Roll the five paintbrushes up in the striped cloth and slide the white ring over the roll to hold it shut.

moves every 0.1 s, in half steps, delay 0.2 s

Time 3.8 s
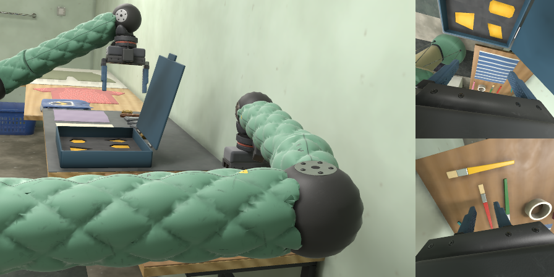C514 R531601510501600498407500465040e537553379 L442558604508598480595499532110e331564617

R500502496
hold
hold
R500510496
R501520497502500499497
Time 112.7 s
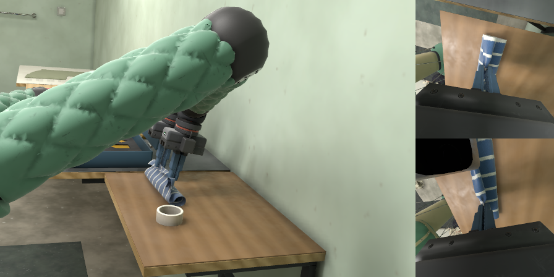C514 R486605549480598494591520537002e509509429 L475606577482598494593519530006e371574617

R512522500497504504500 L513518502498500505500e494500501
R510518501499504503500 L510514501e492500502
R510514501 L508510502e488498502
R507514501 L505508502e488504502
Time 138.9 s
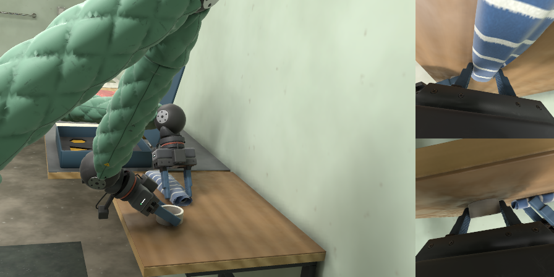C514 R490615513574558534458501591063e490483427 L491616546522586455591498541050e367574618

R500502496
L501502497501500502495
hold
L500500496500500500500
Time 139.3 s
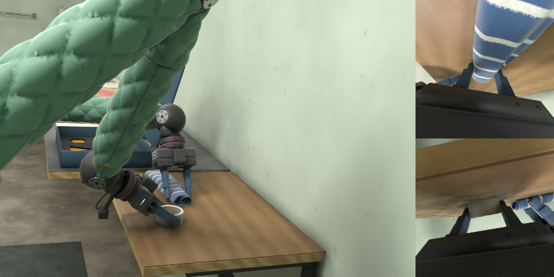C514 R490615513574558534458501591063e490483427 L491616546522586455591498541042e367574618

hold
L499500498500500500495
hold
hold
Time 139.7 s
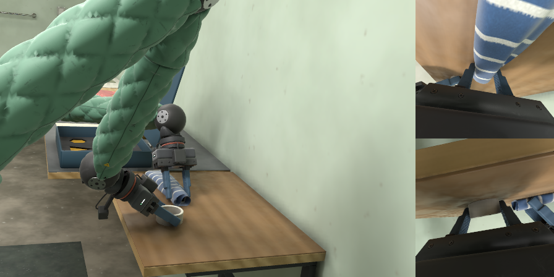C514 R490615513574558534458501591063e490483427 L491616546522586455591498541037e367574618

L500500496
hold
hold
hold
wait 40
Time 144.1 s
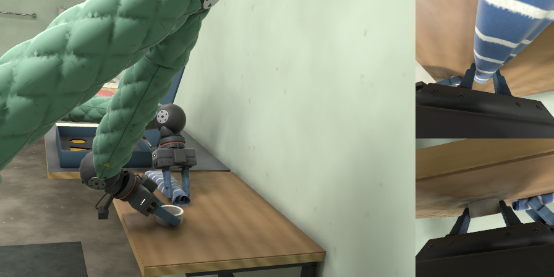C514 R490615513574558534458500591063e490483427 L491616546522586455591498541037e367574618

hold
hold
hold
L501500497500500500495
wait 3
L498502497500500500497
hold
L500500496500500500495
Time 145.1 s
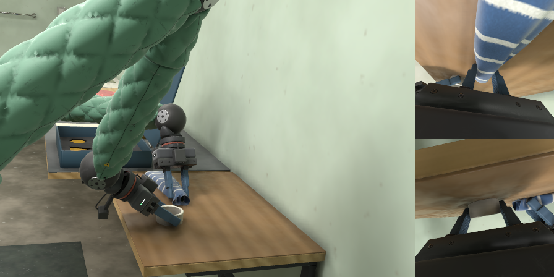C514 R490615513574558534458500591063e490483427 L491615546522586455591498541030e367574618

hold
L501502497500500500495
hold
L499502498500500500495
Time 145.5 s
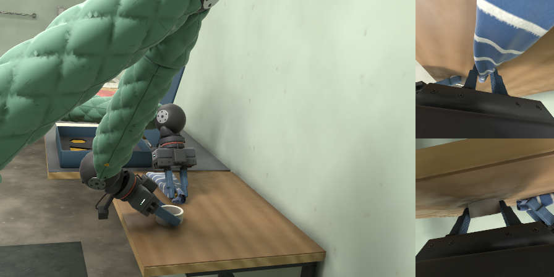C514 R490615513574558534458500591063e490483427 L491615546522586455591498541026e367574618

hold
hold
hold
hold
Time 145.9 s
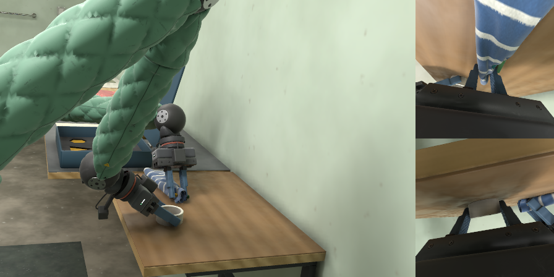C514 R490615513574558534458500591063e490483427 L491615546522586454591499542025e367574618

hold
hold
hold
hold
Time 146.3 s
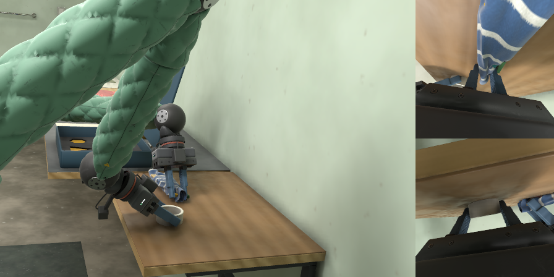C514 R490615513574558534458501591063e490483427 L491615546522586454591499542025e367574618

hold
hold
hold
hold
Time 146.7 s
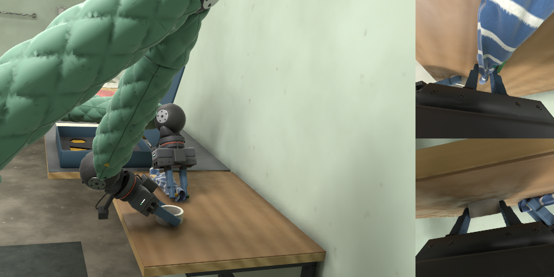C514 R490615513574558534458501591063e490483427 L491615546522586454591498542025e367574618

hold
hold
hold
L500502496501500502505
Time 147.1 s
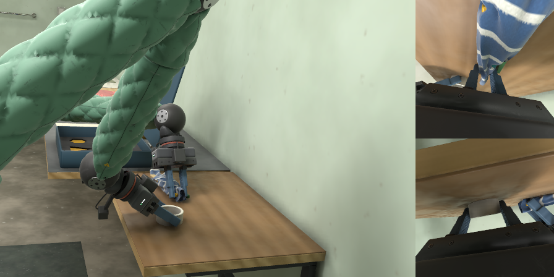C514 R490615513574558534458501591063e490483427 L491615546522586454591498541024e367574618

hold
hold
hold
hold
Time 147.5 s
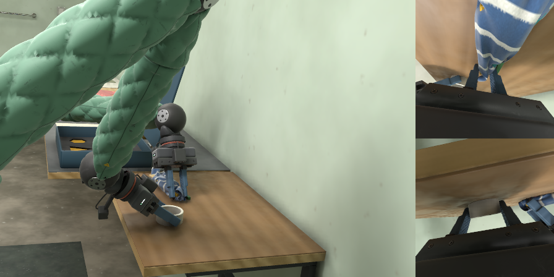C514 R490615513574558534458500591063e490483427 L491615546522586455591499542024e367574618

hold
hold
hold
hold
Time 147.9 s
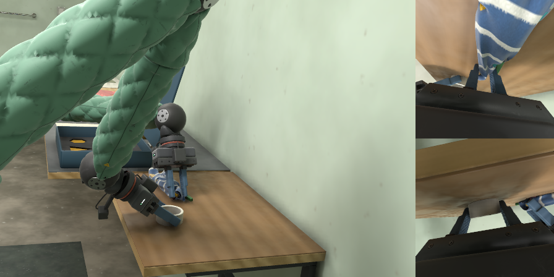C514 R490615513574558534458501591063e490483427 L491615546522586455591499542024e367574618

hold
hold
hold
hold
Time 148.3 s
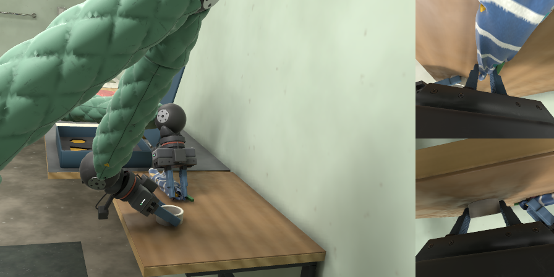C514 R490615513574558534458501591063e490483427 L491615546522586455591499541024e367574618

hold
hold
hold
hold
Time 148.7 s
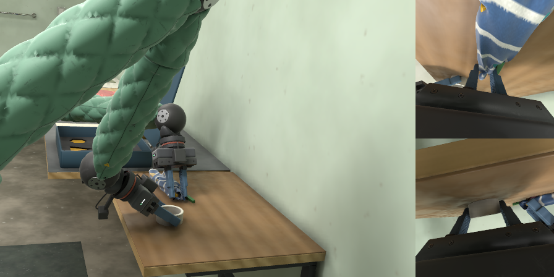C514 R490615513574558534458501591063e490483427 L491615546522586455591499541024e367574618

hold
hold
hold
hold
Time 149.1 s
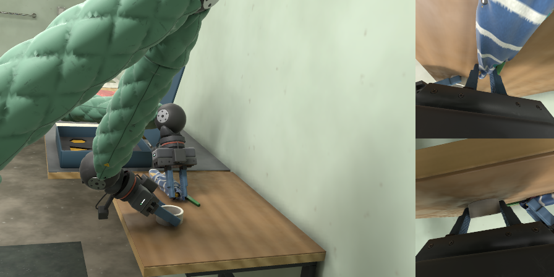C514 R490615513574558534458501591063e490483427 L491615546522586455591499541024e367574618

hold
hold
hold
hold
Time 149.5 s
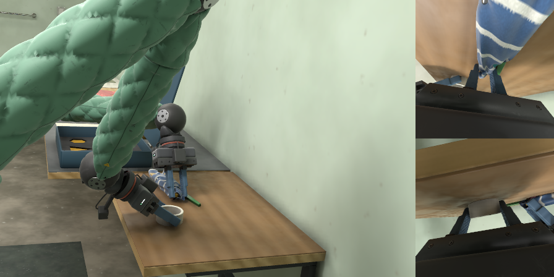C514 R490615513574558534458501591063e490483427 L491615546522586455591499542024e367574618

hold
hold
hold
hold
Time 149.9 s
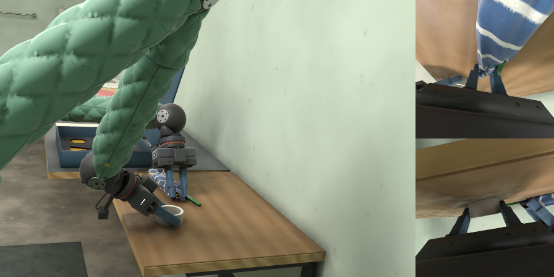C514 R490615513574558534458501591063e490483427 L491615546522586455591499542024e367574618

hold
L501504497502500499515
L501504497502500499508
L500502496
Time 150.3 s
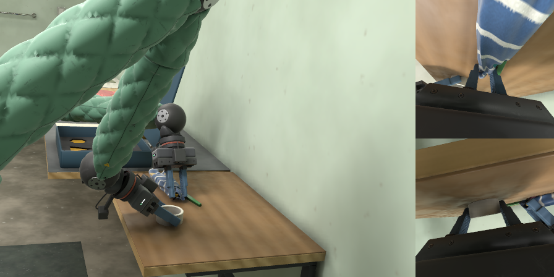C514 R490615513574558534458500591063e490483427 L491615546522586455591499542024e367574618

hold
L500500496500500500514
hold
hold
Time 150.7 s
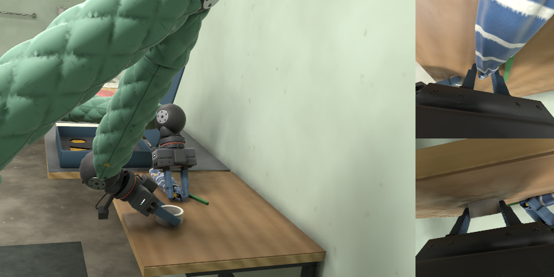C514 R490615513574558534458501591063e490483427 L491616546522587455591498542032e367574618

hold
L499498498
L498488501
L497478504500502500507
L494470506
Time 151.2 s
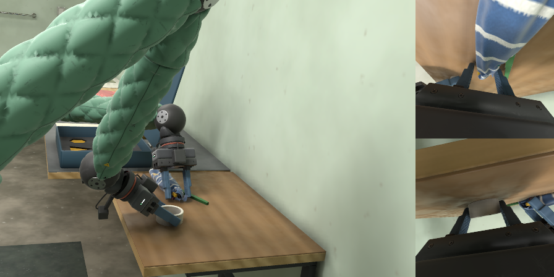C514 R490615513574558534458501591063e490483427 L491616546522587455591498542046e367574618

L493466508501500502506
L492462514504500503500
L490460519509500504508
L486456524516500507500e478478501
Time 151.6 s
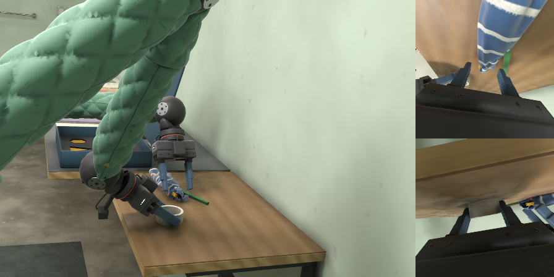C514 R490615513574558534458500591063e490483427 L490611548522587455591498541059e366572618

L482454529521500509508
L480452530524500510500
L479454528523500512509
L482452529523500512500
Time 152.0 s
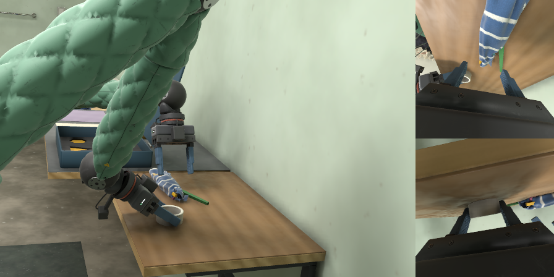C514 R490615513574558534458500591063e490483427 L487600554518592464591498541075e366566618

L482450529522500511506
L484458525519500510500
L487466521516500507500
L492480511509500504500
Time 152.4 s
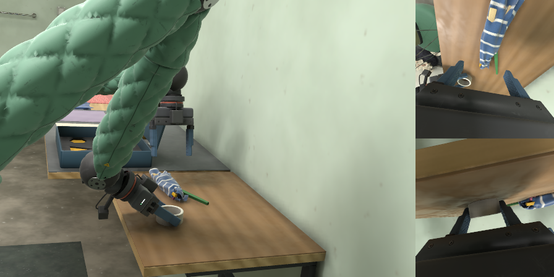C514 R490615513574558534458501591063e490483427 L484591560511597478591499541090e368560617

hold
hold
hold
hold
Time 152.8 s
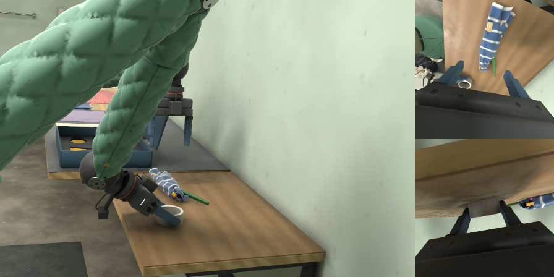C514 R490615513574558534458501591063e490483427 L481585564507599487591499541090e369558617

R501500497500500500519
hold
hold
hold
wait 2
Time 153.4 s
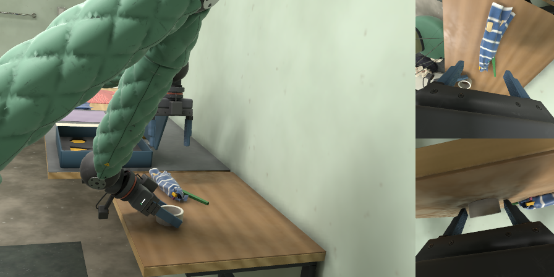C514 R490615513574558534458501591082e490483426 L481585564507599487591499541090e369558617

R498496497 L497500499
R497488495 L497500504
R494476494 L495500507
R493468495e478486517 L494500510
R493462495501502502500e476482514 L491500512
R495464496502504503497e481488511 L491500512503498501496
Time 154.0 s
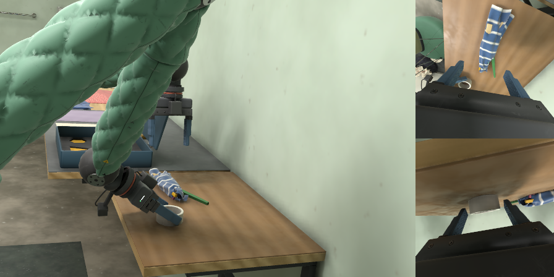C514 R490613513574558534458501591082e490481424 L481585565507599487591499541090e368558617

R503472498500510509507 L492504511503494501500
R511478503502516515505 L495506512504490503495
R514486508505522520500 L494508515504486503495
R516494512505526522500 L495508512504484503500
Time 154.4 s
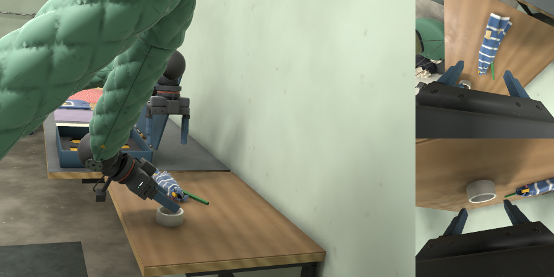C514 R488605513573561531462499592082e488476419 L479585569507599488590499543086e365558617

R517494514504528523495e513526527 L492508511504482503495e465508503
R518494511505528525500e513526527 L492508511504482503500e467506502
R516494512505526525495 L491506512504484503495
R517496514504526523500 L492508511505484504500
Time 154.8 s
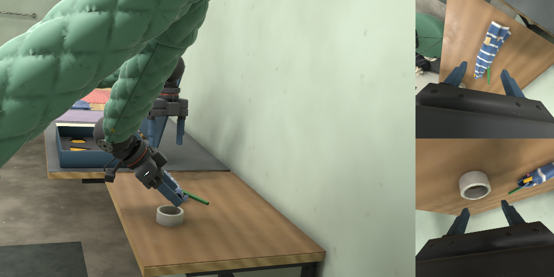C514 R492603516567571520480491598072e492479415 L478587572506599492585499553076e363558617

R517496514504526523496 L494510510505484504495
R517496514505528525500 L494508510504484503500
R517494514505528525496 L492508511504482503495
R514492513505528525500 L492508511504482503500
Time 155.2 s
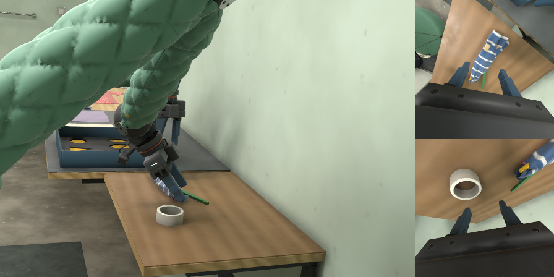C514 R495602519556582510502486599063e498483412 L476589575505600495578499563066e361558618

R514492513505528525496 L494508510504484503495
R514494513505526525500 L493506508504484503500
R515494515504526523496e514540542 L493508508505484504496
R513494520504528523500e513540548 L494508510504484503500
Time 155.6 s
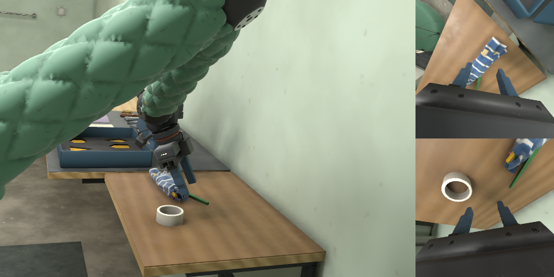C514 R498600522541591503526486596055e504489409 L475591578503600498569499572056e360559618

R513502532505528522495e513550559 L496510509501488502500
R513512543506526524500e514560570 L494512506501492502500
R511520556504524523495 L498514501
R509522566504526523500 L500512500
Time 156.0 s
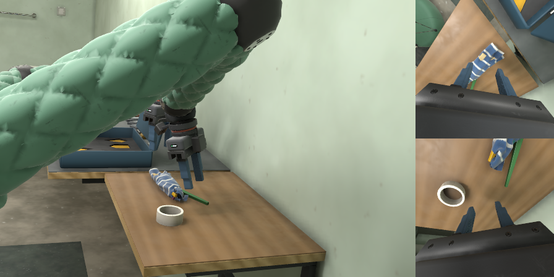C514 R501599527527596499544489589046e509496410 L474592581502600501561498579052e359559618

R508522567505524520495 L499514498500500500503
R509520561506522519500 L496514497
R505516545504516516496 L496510497
R502512529503510510500 L499506498500500500495
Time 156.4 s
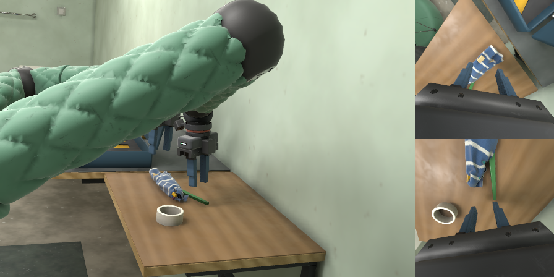C514 R503603542508600499564496577036e513507419 L473596582501600501559499580052e358560618

R500506512502506503500
hold
R501500497
hold
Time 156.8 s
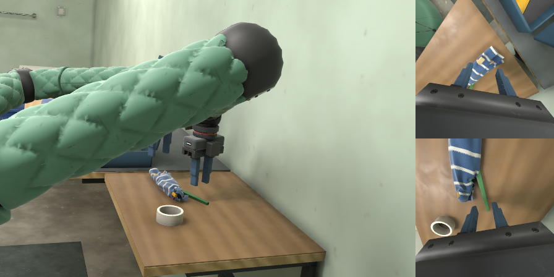C514 R504606550499600500570500571032e514514424 L473597582501600501559499580050e357561618

hold
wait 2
R500506496500500500503
R500514496500498500496
R502524495
